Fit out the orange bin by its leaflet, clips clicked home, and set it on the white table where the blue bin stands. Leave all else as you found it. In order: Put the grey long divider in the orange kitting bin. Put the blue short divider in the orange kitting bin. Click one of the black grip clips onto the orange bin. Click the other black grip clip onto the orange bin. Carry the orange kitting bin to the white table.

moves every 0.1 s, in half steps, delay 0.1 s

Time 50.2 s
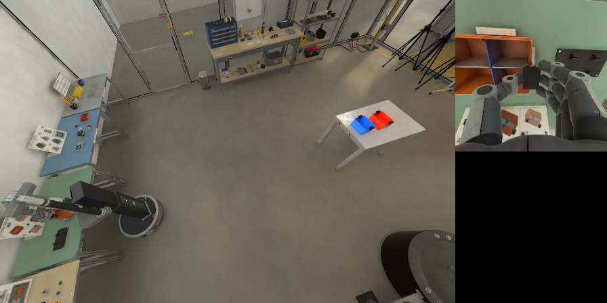C560 R000914305503600493528493404028t500474675i530522678m500525678r470522678e045777321

R500512500
R500512500
R500510500
R500510500
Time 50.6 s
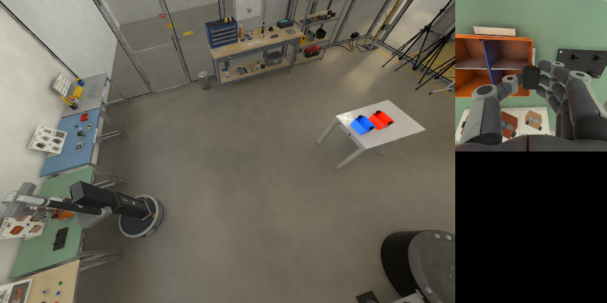C560 R000916305503600493528493404028t500474675i530522678m500525678r470522678e043778321

R502510501
R500510500
R500514500
R500518500
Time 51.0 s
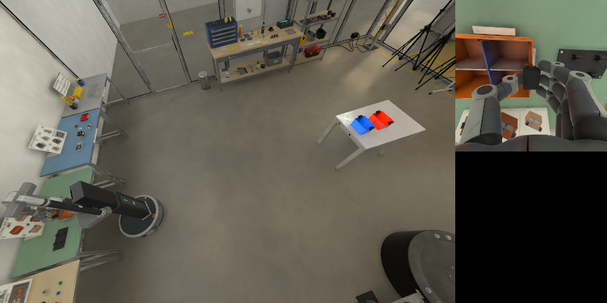C560 R000918305502600493528493404027t500474675i530522678m500525678r470522678e042778321

R500520500
R498500499500500500500
R500500500
hold
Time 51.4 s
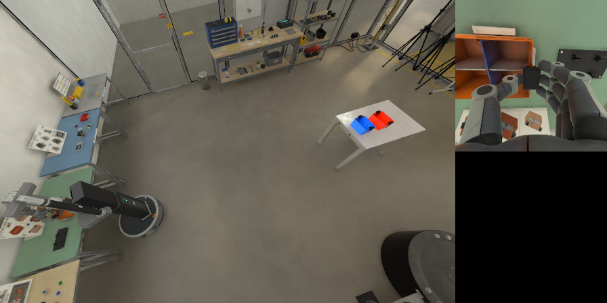C560 R000918305502600493528493404027t500474675i530522678m500525678r470522678e042778321

hold
R500502500
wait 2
R500498500
R502492501
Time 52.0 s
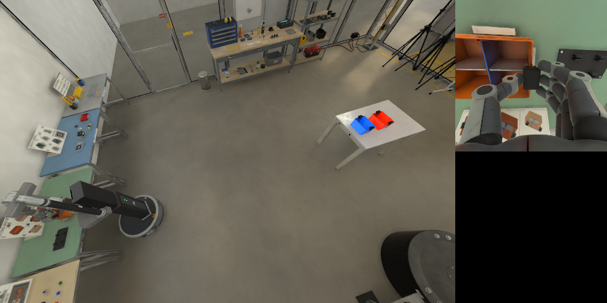C560 R000918305502600493528493404027t500474675i530522678m500525678r470522678e042778321

R500490500
R500492500
Rt500529487i500484494m500483494
hold
hold
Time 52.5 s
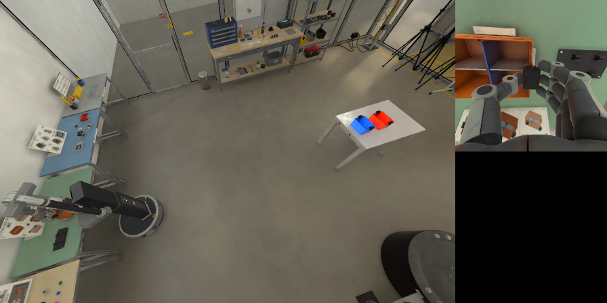C560 R000917305502600493528493404028t500474675i530522678m500525678r470522678e043778321

R501502498t500519493i500490497m500489497r500491497
R501506498t500505498i500497499m500497499r500498499
R500506500t500499500i500501500m500501500r500501500
R499498502t500498500i500502500m500502500r500502500
R499480502t500497500i500503500m500503500r500503500
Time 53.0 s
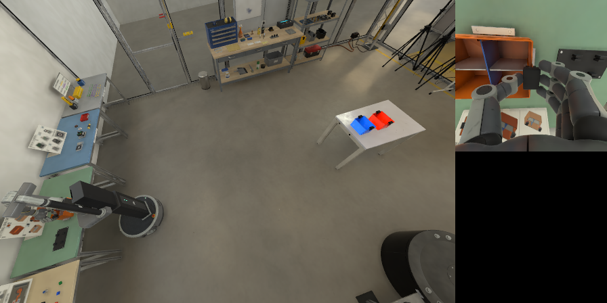C560 R000918304502600493528493404030t500473675i530523679m500526678r470524678e042778321

R499462502t500495500i500506500m500505500r500506500
R501452503501502498500t500486500i500517499m500512500r500516500
R501458504501508498500t500479500i500523499m500519500r500522500
R498476508500516500500t500473500i500526499m500525499r500526500
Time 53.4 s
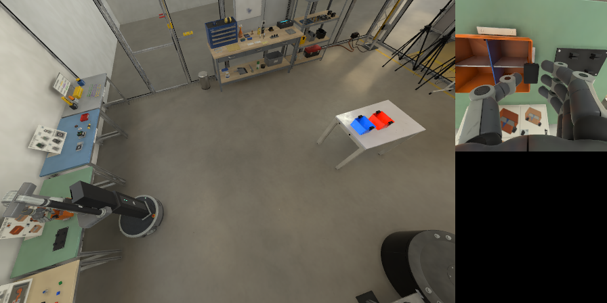C560 R000909305502600494527493404047t500465676i530534678m500535679r470534678e048775321

R496492511501522498500t500471500i500526500m500527499r500526500
R495500515501528498500t500470500i500526500m500528500r500527500
R495506517503534499500t500470500i500527500m500528500r500526500
R497506518503536499500t500469499i500528499m500528499r500527499
